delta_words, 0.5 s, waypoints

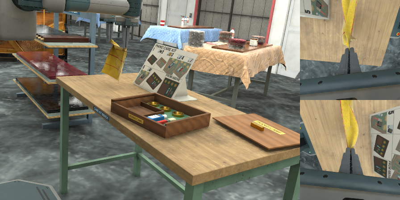R -121 266 1953, 0 100 -1, 97 0 24, 3. L -235 263 2129, 0 100 -1, -68 0 -73, 3. Base. Camera 526, 2 28 96, 100 -9 0

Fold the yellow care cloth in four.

R right 23 up 39 away 8 ccw 7 open 2 L right 18 up 38 away 9 cw 2 close 3 B500500500
